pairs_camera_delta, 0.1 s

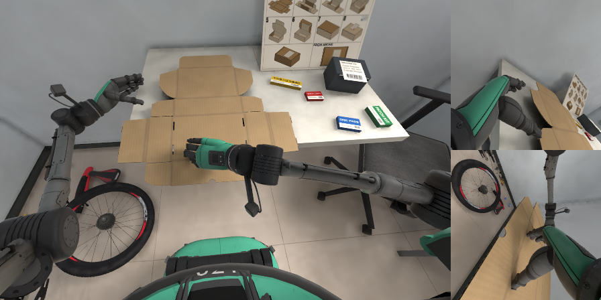R -43 14 504, -8 -15 99, -100 2 -8, 96, tips 12 -13 123, 20 106 124, 4 106 126, -13 107 122, -28 104 102. L -291 -206 583, 95 -14 27, 25 87 -43, 96, tips 15 12 123, 21 -106 124, 4 -106 126, -13 -107 122, -28 -104 102. Base. Head -5 48. Camera 447, 2 -52 -85

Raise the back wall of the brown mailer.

R: position x=+1 y=+5 z=+10 rotation rx=+5.2 ry=-0.4 rz=+0.3 thumb thumb_x=+2 thumb_y=+1 thumb_z=+1 index index_x=+1 index_y=+0 index_z=+0 middle middle_x=+0 middle_y=+0 middle_z=+0 ring ring_x=+0 ring_y=+0 ring_z=+0 little little_x=+0 little_y=+0 little_z=+0 | L: position x=+0 y=+0 z=+1 rotation rx=-0.1 ry=-0.1 rz=+0.1 thumb thumb_x=+0 thumb_y=+0 thumb_z=+0 index index_x=+0 index_y=+0 index_z=+0 middle middle_x=+0 middle_y=+0 middle_z=+0 | base forward=+0 left=+0 turn_left=+0.0
